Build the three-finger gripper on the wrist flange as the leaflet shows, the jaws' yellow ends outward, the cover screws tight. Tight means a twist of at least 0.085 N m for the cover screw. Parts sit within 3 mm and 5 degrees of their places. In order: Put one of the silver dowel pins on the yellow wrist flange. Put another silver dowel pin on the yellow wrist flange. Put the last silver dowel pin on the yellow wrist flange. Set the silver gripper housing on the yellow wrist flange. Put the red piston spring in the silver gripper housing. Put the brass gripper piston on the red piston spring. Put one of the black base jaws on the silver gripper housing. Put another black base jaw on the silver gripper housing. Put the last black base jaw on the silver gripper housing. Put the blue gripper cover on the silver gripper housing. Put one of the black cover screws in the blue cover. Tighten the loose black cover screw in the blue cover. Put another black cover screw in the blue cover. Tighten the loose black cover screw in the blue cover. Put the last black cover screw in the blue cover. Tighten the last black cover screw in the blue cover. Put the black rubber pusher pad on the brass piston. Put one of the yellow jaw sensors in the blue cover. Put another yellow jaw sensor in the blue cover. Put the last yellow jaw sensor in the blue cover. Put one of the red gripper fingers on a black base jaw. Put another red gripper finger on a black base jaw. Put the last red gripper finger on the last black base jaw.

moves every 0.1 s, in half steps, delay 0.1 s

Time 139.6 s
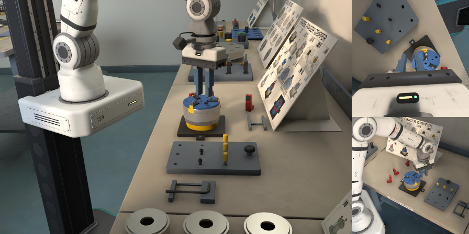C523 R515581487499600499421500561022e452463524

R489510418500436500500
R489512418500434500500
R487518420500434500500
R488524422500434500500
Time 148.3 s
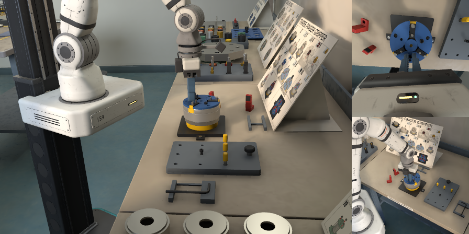C523 R507591511499600500504500400009e450461532

R500502500500612500500
R500502500500612500500
R500502500498610500500
R500502500498610500500
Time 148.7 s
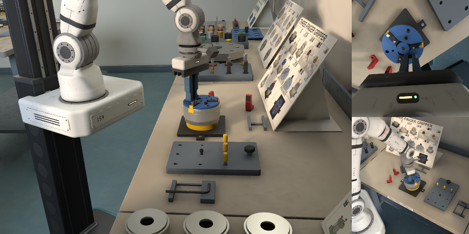C523 R507591511499600500424499435009e451461532

R500502500498612500500
R500502500498612498500
R500500500498610498500
R500500500500610498500
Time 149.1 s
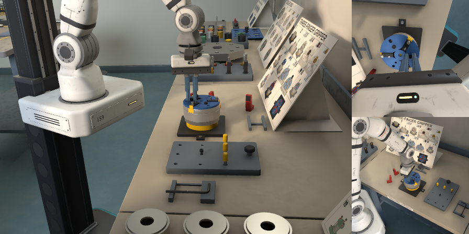C523 R507591511499600499400499509009e451461532

R500500500500610500500
R500500500500610500500
R500500500498610500500
R500500500498610500500
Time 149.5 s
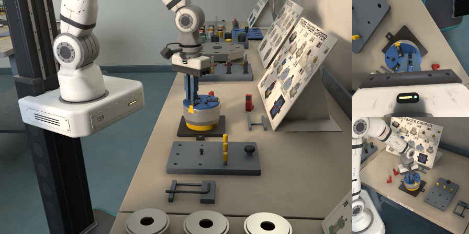C523 R507591511499600500429499571009e451461532

R500500500498606500500
R500500500498590498500
R500500500498568498510
R500500500500538500505
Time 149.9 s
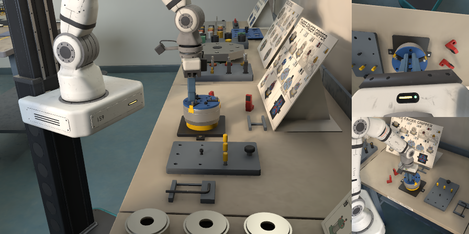C523 R507591511499600500496500600009e451461532

hold
R500500500500502500500
hold
hold
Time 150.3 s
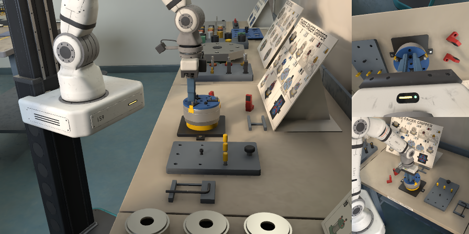C523 R507591511499600500513500599014e451461532

hold
R500498500500484500500
R498498500500464500500
R498498500500434500500
R500498500502408500500
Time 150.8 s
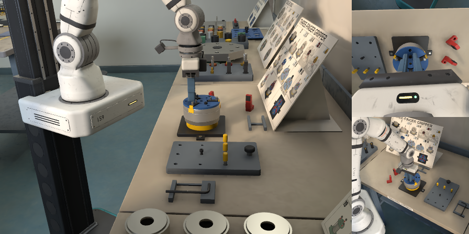C523 R507591511499600499501501600014e450461532

R500500500502394500500
R500500500500392500500
R500500500500392500500
R500498500502392502500
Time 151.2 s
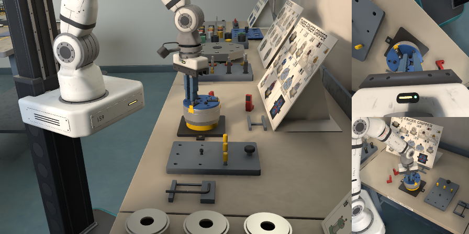C523 R507591511499600500443500582014e450461532

R500500498502392502500
R500500500502392500500
R498500500500392500500
R498500500500392500500
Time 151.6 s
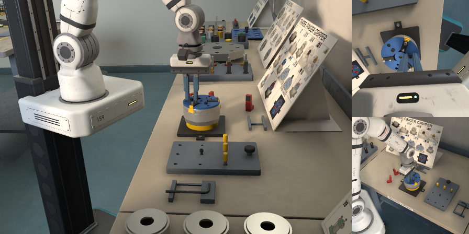C523 R507591511499600500400499508014e450461532

R500500500502392500500
R502500500502392502500
R500500500500392502500
R500500500500392500500
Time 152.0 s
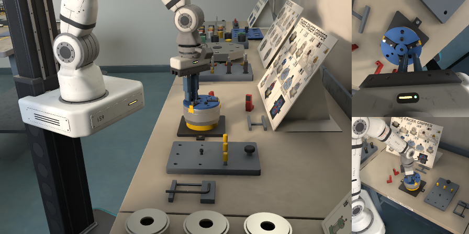C523 R507591511499600500424499435014e450461532

R500500500502392500500
R500498500502392500500
R500500500500392500500
R498500500500392500500
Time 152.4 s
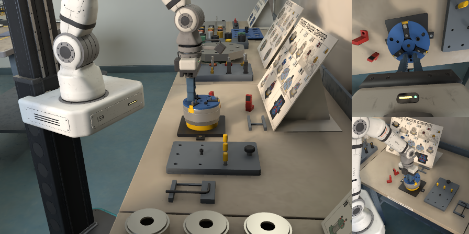C523 R507591511499600500492500400014e450461532

R500500500500392502500
R500500500502392502500
R500500500502392500500
R500498500502392500500
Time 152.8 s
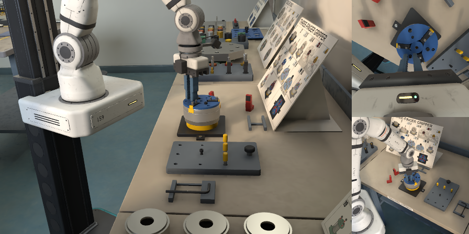C523 R507591511499600499565500424014e451461532

R500498500500392500500
R500500500500392500500
R500500500502392500500
R500500500502392500500
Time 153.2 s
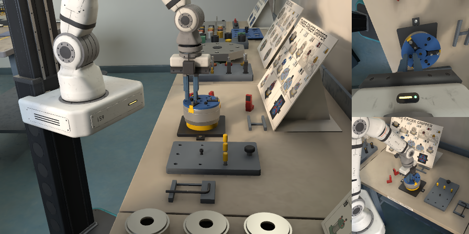C523 R507591511499600499600501492014e450461532

R500500500500392500500
R498500500500396500500
R500500500500412500500
R500500500502434500500
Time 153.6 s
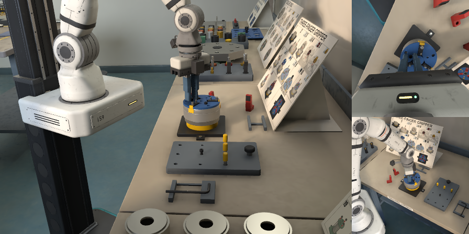C523 R507591511499600499582501557014e450461532

R500500500500462500500
hold
hold
R500498500500500500486
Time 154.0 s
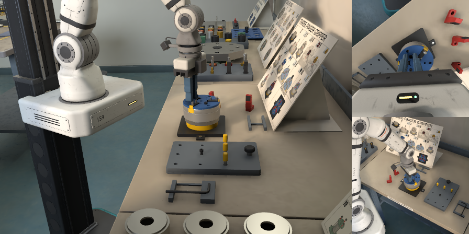C523 R507591511500600499553501585014e450461532

hold
hold
hold
R500500500
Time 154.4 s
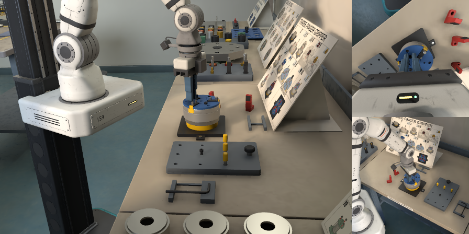C523 R507591511500600499553501585008e450461532

hold
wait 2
R500500500500526500500
R500500500500556500500
R500500500500584500500
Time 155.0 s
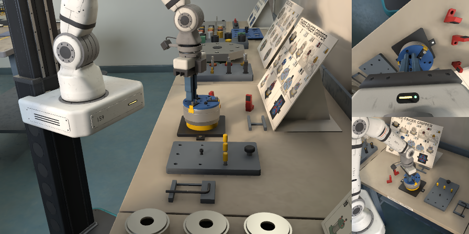C523 R507591511500600499558501581008e450461532

R500500500500602500500
R500500500498610500500
R500500500498614500500
R500500500498614500500
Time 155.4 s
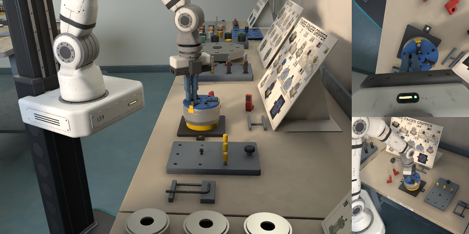C523 R507591511499600499597501525008e450461532

R500500500500614500500
R500500500498614500500
R500500500498614500500
R498500500498614500500
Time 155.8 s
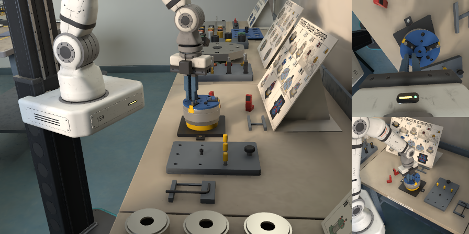C523 R507591511499600499584500446008e450461532

R498500500500614498500
R498500500498614498500
R498500500498614500500
R498500500500614500500
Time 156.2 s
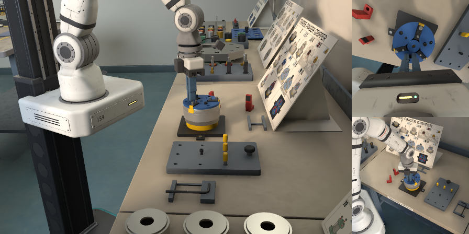C523 R507591511500600499527499404008e450461532

R498500500500614500500
R498500500500614500500
R498500500500614500500
R498500502498616500500
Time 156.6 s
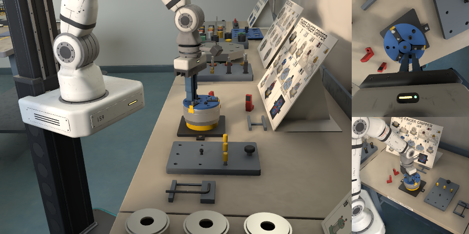C523 R507591510499600500439499421008e450461532

R498500502498616500500
R498500502500614500500
R500500502500614500500
R500500502500614500500
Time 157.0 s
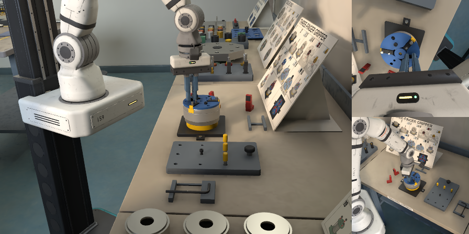C523 R507591510499600499400499492008e450461532

R500500502498614500500
R500500500498614500500
R500500500498614498500
R500500500500614498500
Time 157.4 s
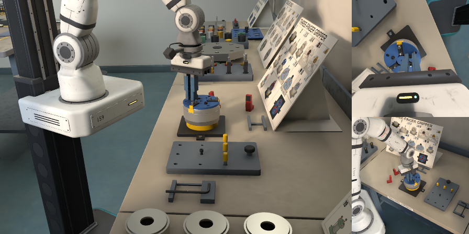C523 R507591511499600499420499560008e451461532

R500500500500610500500
R500500500498594500500
R500500500498570500510
R500500500500540500506
